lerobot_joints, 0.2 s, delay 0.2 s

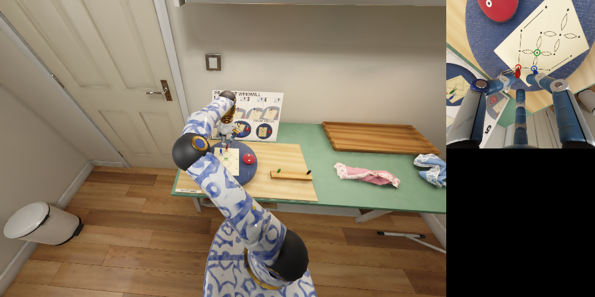R joints -57 60 -74 87 -121 -78 51, 562 135 940, 1 0 -100, -28 96 0, 23, tips 0 -20 146, 17 10 146, -17 10 146. Torso joints 520. Base. Head 0 50. Camera 17 151 1540, 64 0 -77, 0 -100 0
{"j1.pos": -56.6, "j2.pos": 60.2, "j3.pos": -74.4, "j4.pos": 86.7, "j5.pos": -121.2, "j6.pos": -78.0, "j7.pos": 51.0, "grip.pos": 16, "thumb_x.pos": 0.0, "thumb_y.pos": -19.9, "thumb_z.pos": 146.5, "index_x.pos": 17.2, "index_y.pos": 9.8, "index_z.pos": 146.1, "middle_x.pos": -16.9, "middle_y.pos": 9.6, "middle_z.pos": 146.3, "t1.pos": 520.1, "forward.pos": 0.0, "left.pos": 0.0, "turn_left.pos": 0.0, "pan.pos": -0.1, "tilt.pos": 50.3}

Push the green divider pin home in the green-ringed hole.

{"j1.pos": -55.2, "j2.pos": 59.5, "j3.pos": -73.1, "j4.pos": 85.9, "j5.pos": -122.3, "j6.pos": -77.6, "j7.pos": 44.0, "grip.pos": 16, "thumb_x.pos": 0.0, "thumb_y.pos": -19.3, "thumb_z.pos": 146.5, "index_x.pos": 17.5, "index_y.pos": 10.1, "index_z.pos": 146.1, "middle_x.pos": -17.0, "middle_y.pos": 10.1, "middle_z.pos": 146.3, "t1.pos": 520.1, "forward.pos": 0.1, "left.pos": 0.0, "turn_left.pos": 0.0, "pan.pos": -0.2, "tilt.pos": 50.3}
